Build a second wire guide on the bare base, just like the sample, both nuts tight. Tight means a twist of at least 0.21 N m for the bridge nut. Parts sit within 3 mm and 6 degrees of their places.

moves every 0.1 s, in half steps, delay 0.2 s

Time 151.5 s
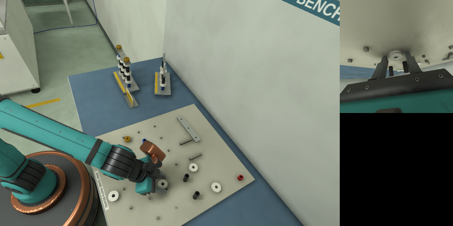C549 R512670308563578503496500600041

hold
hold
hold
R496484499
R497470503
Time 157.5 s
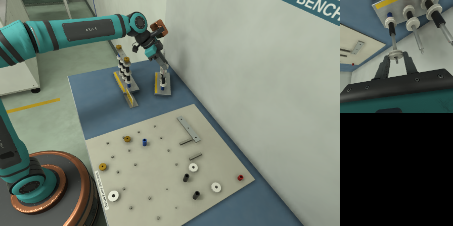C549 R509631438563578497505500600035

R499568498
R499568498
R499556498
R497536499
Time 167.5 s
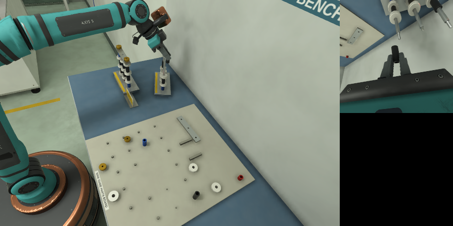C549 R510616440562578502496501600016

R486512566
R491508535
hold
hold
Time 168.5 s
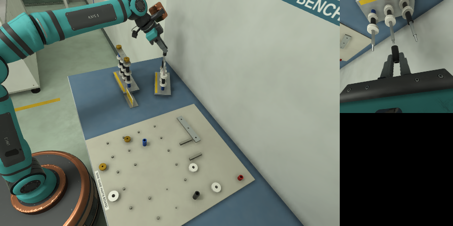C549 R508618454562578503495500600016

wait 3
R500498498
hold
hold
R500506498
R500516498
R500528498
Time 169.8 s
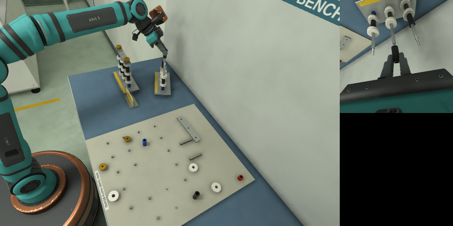C549 R508623453563578503495500600016

hold
hold
hold
hold
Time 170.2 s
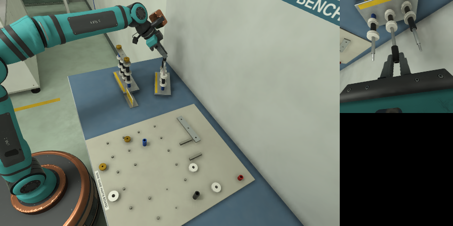C549 R508626453562578503495500600016

R498506499
R498516499
R500534498
R500552498
R500564498
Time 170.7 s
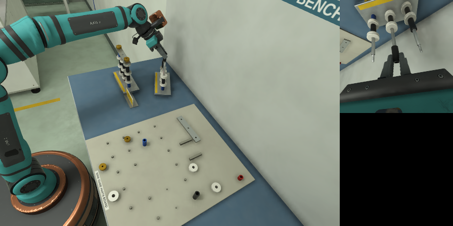C549 R508627453562578503495500600016

R498566499
R498556499
R498540499
R498524499
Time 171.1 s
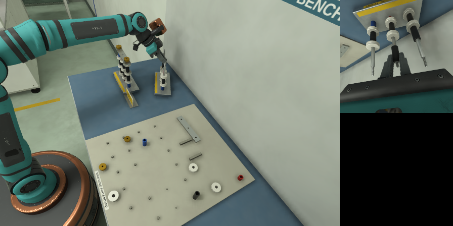C549 R508636453562578503495500600016

R498514499
hold
R500502498500500500510
R500498498500500500509
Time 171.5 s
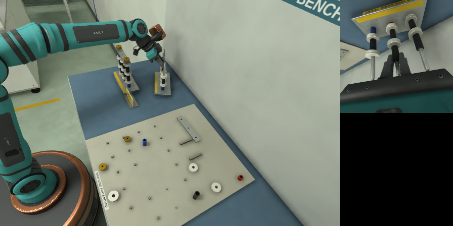C549 R508642453562578503495500600016

hold
hold
hold
hold
R498484499
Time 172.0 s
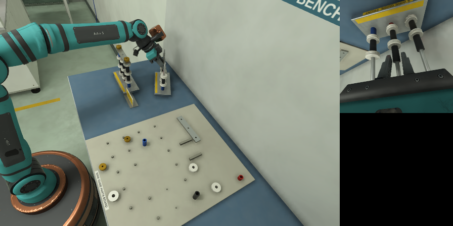C549 R508642453562578503495500600025

R498468499
R498438499
R500412498
R500392494
R504388484
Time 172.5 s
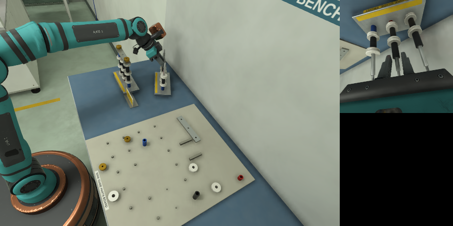C549 R508639453562578503495500600025

R516414457
R527452427500500498503
R538488398
R544512378
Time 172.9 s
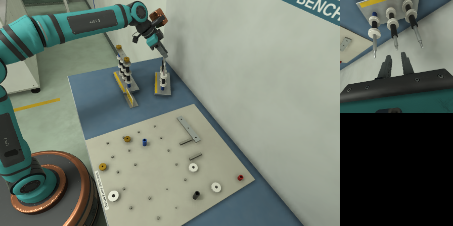C549 R509622451562578503495500600025

R545524369
R547530365500500500503
R549532364
R549530364
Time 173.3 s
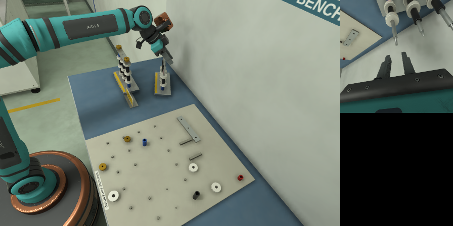C549 R515622434563578503495500600028

R547532365
R548530365500502500504
R548530365
R547530365
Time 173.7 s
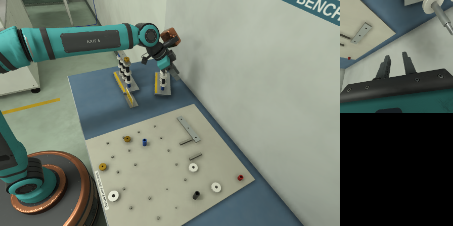C549 R524628413563578503495500600031

R547530365
R547530365500500498503
R547530365
R548532365
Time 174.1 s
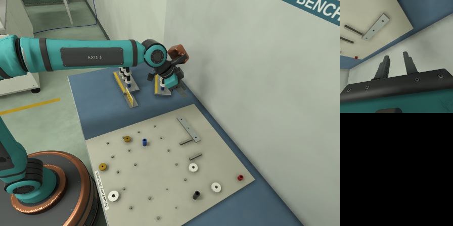C549 R532633392562578503495500600035

R548532365
R548530365500500500503
R546530366
R547530366
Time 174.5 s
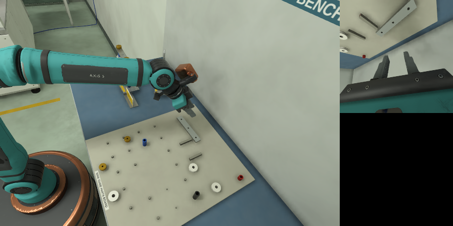C549 R541639368563578504495500600041

R547532366
R547532366498502498503
R547530366
R547530366
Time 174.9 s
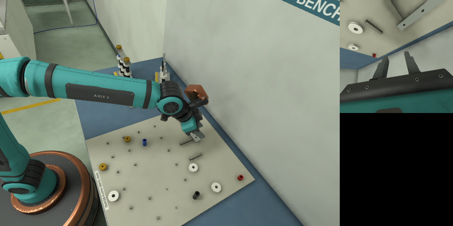C549 R548644349562578504495499600041

R547532368
R545536372
R542542383
R537544397500500500503
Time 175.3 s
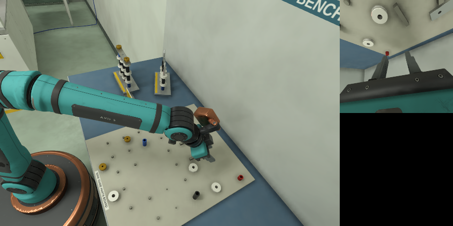C549 R556649328563578503495500600044

R526540420
R518530444
R507518470
hold
